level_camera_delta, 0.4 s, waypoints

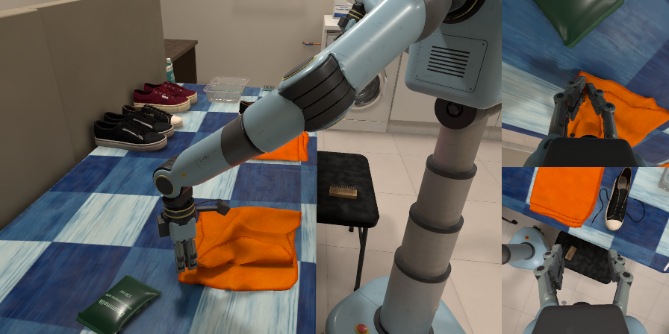R 327 343 1512, -42 90 -9, -27 -3 96, 75. L -140 605 637, 1 100 1, -35 -1 94, 1. Camera 1391, 0 49 87, 100 -1 0

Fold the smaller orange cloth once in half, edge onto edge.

R500500500 L497507498500501500499
